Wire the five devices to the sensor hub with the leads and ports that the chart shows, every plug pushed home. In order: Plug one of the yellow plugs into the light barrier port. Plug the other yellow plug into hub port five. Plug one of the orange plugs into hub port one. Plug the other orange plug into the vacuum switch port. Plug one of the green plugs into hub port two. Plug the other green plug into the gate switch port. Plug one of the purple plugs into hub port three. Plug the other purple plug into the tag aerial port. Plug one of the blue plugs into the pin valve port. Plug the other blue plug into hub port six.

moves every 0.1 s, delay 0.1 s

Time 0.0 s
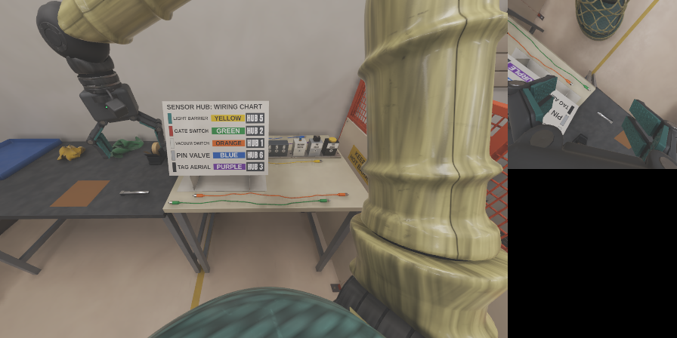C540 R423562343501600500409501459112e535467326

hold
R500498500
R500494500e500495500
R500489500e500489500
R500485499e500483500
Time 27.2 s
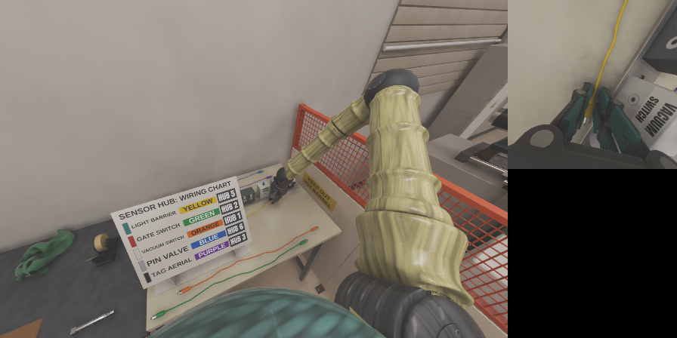C540 R529692406487598515435480574015e588528369

R491474475494473493500e507486491
R488478476496470495500e506490493
R485481476497469495500e501492496
R481483475498468495500e495492498
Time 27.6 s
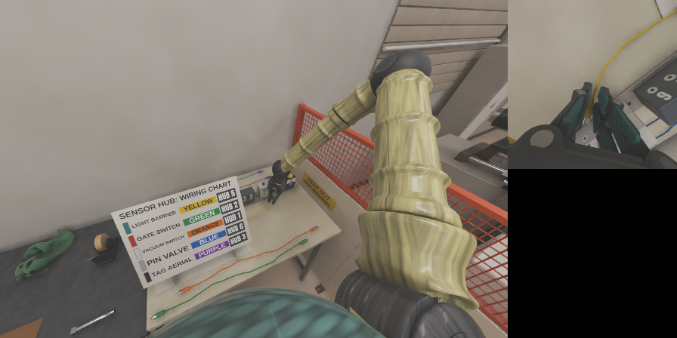C540 R524682396493600504410492543014e589523366

R479486476498469495500e488493501
R477491479499469495500e482495504
R473497483500469496500e476498507
R467506487500471498500
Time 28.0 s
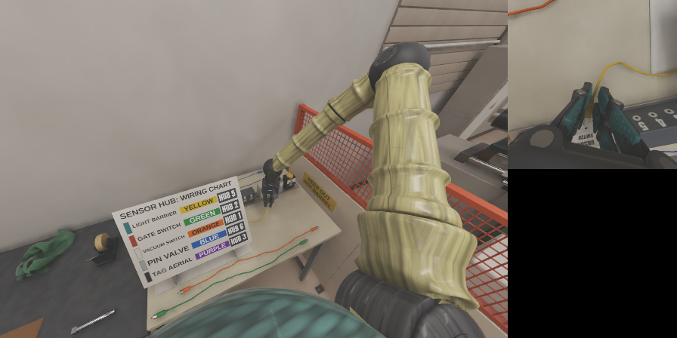C540 R515676387499600501400499498014e581521368

R461515492500473499500
R462520498500479500500
R468522503500487501500e470521515
R478519506500494501500e481519511
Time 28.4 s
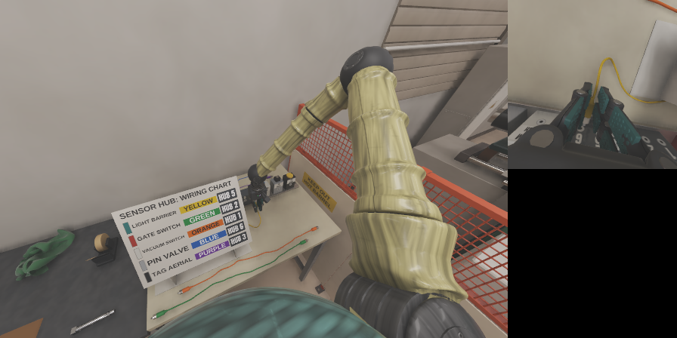C540 R501683385501600500407501463014e566527374

R487515506e487515508
R493508504
hold
hold
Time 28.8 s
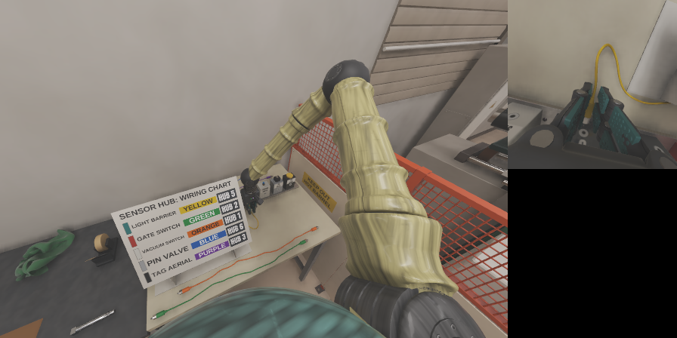C540 R495689387500600500408500460014e562531376

R501499499500499500500
hold
R500500500500500500500
hold
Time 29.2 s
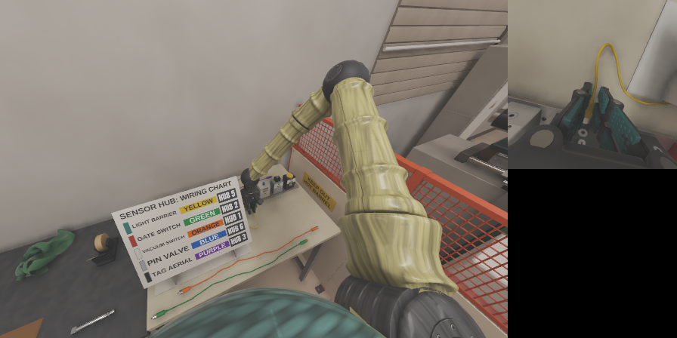C540 R495689387500600500409500459014e562531377

R499500500
R498500501
R496500502
R495499503
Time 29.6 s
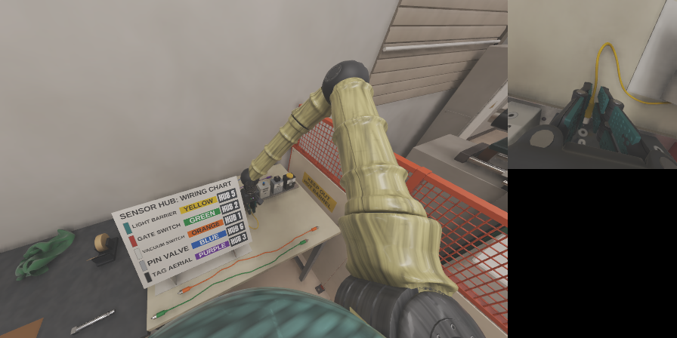C540 R495689387500600500409500459014e561532377

R495499504
R496499504
R497500505
R498500505
